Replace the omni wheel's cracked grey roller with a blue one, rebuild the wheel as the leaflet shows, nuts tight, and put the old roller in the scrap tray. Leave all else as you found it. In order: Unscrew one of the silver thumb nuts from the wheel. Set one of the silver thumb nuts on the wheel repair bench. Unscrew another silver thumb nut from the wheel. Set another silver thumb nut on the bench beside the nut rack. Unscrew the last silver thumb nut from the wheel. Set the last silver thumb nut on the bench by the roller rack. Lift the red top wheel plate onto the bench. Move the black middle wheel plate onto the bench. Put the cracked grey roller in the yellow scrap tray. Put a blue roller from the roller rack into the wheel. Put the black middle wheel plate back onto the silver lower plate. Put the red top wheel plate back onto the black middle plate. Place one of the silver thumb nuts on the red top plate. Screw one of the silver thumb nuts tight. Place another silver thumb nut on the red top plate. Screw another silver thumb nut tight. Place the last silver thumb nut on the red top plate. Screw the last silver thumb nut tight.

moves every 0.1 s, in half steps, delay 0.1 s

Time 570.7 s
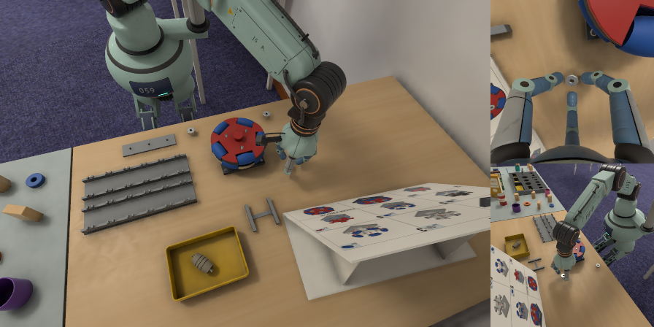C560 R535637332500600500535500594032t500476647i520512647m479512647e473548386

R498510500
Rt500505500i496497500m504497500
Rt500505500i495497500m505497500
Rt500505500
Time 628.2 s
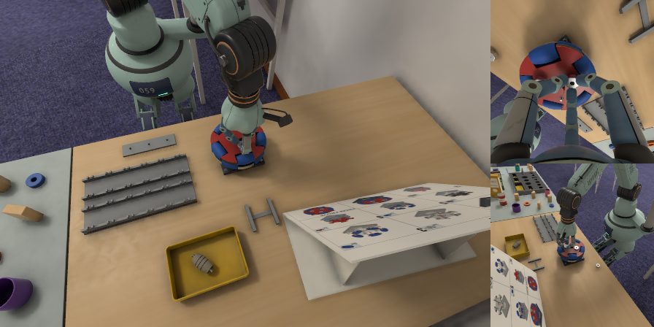C560 R502619337500600500413500451015t500484647i513508647m486507647e450518394

R498508500499622502500t500502499m504499498
R498506500499622502500
R498506500500614502500m504499499
R498498500500572500500
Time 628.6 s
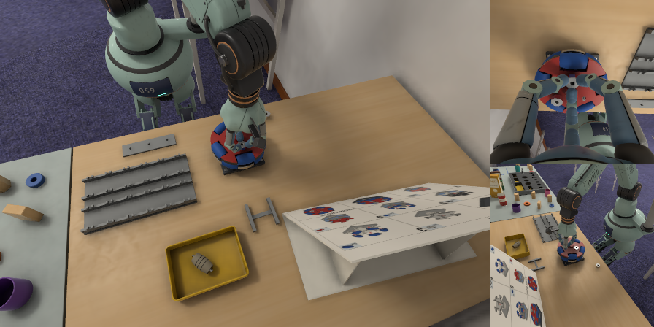C560 R502619337500600500404500527015t500485647i513508647m487507646e450518394

R498492500500518500500t500500499i499502499m502500499
R500492500500456500500t500499499m501500499
R500496500500406500500t500498500i503500500m498501500
R500500500500384500500i503499501m497501501
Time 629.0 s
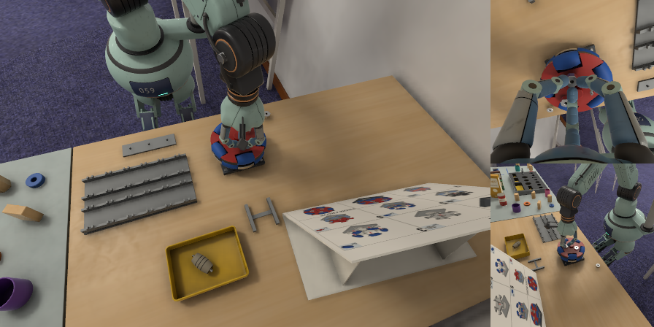C560 R502618337500600500409500542013t500485646i511510646m489507645e449517394

R500500500500380500500t500499501
R500500500502380500500m498501501
R500500500502380500500i500499500m500501500
R500500498500378498500t500505498i494496497m506497497
